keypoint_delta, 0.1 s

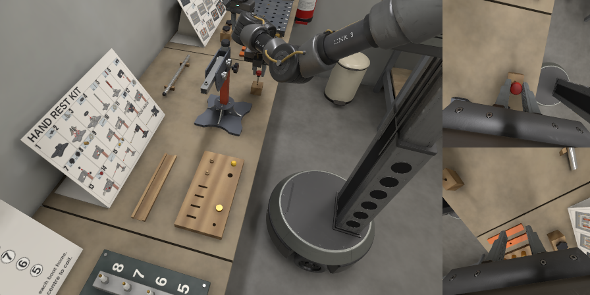R 82 607 1180, 0 100 0, -87 0 50, 40. L 158 674 957, 8 97 24, 94 0 -33, 23. Base. Camera 771, 1 77 64, 100 -1 0

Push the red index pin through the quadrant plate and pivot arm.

R500500500 L501495500495500503506500499 B500500500
